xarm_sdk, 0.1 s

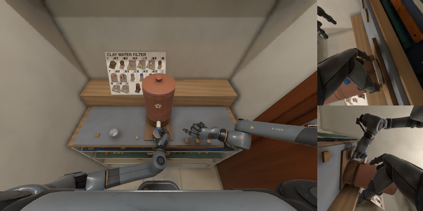R 433 -205 173, 83 38 -40, -35 92 14, 71, tips 16 -13 122, 29 106 123, 6 44 75, -13 40 67. L 446 -5 56, 79 45 -42, -53 84 -11, 51, tips 16 -1 124, 28 -92 125, 6 -44 75, -13 -40 67. Base. Head 0 50. Camera 127 0 725, 64 0 -77, 0 -100 0
right.set_servo_cartesian([433.0, -205.2, 173.2, 160.4, 64.7, -176.9])
right.set_gripper_position(630)
right.move_thumb(16.4, -12.8, 121.8)
right.move_index(29.0, 105.8, 123.5)
right.move_middle(5.6, 43.9, 74.9)
right.move_ring(-13.1, 40.3, 66.7)
left.set_servo_cartesian([446.4, -4.7, 55.6, -165.3, 64.4, -134.4])
left.set_gripper_position(448)
left.move_thumb(16.5, -0.8, 123.6)
left.move_index(27.7, -92.1, 125.3)
left.move_middle(5.6, -43.8, 74.9)
left.move_ring(-13.1, -40.2, 66.6)
base.move(0.0, 0.0, 0.0)
head.move(0.0, 50.0)

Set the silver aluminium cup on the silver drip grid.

right.set_servo_cartesian([432.9, -205.1, 173.2, 160.4, 64.7, -176.9])
right.set_gripper_position(628)
right.move_thumb(16.5, -12.8, 121.8)
right.move_middle(5.6, 43.9, 75.4)
right.move_ring(-13.1, 40.3, 67.1)
left.set_servo_cartesian([439.5, -5.8, 57.7, -165.3, 64.5, -134.4])
left.set_gripper_position(490)
left.move_thumb(16.5, 2.7, 123.6)
left.move_index(27.6, -95.1, 125.3)
left.move_middle(5.6, -43.9, 75.0)
left.move_ring(-13.1, -40.2, 66.7)
head.move(0.2, 50.0)
